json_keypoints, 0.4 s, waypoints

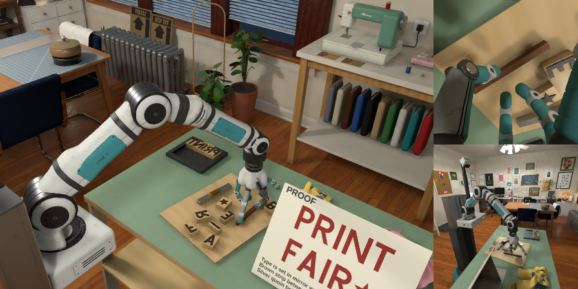R 641 -242 67, 0 0 -100, 2 100 0, 31, tips 0 -26 147, 111 -36 129, 13 18 147, -13 18 147, -111 -36 129. Base. Camera -298 -827 1044, 65 52 -56, 63 -78 1
{"arm": {"points": [641.1, -241.5, 186.6, 640.8, -267.5, 66.7, 641.8, -216.3, 66.5], "thumb": [0.0, -25.5, 147.0], "index": [111.5, -36.5, 129.3], "middle": [13.3, 18.3, 146.6], "ring": [-13.1, 18.4, 147.1], "little": [-111.5, -36.5, 129.2]}, "base": [0.0, 0.0, 0.000]}

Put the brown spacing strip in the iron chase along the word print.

{"arm": {"points": [640.2, -240.4, 172.7, 639.9, -265.8, 52.7, 640.9, -215.7, 52.6], "thumb": [0.0, -24.3, 147.0], "index": [111.1, -36.1, 129.6], "middle": [13.3, 18.2, 146.6], "ring": [-13.0, 18.4, 147.1], "little": [-111.1, -36.1, 129.6]}, "base": [0.0, -0.1, 0.000]}
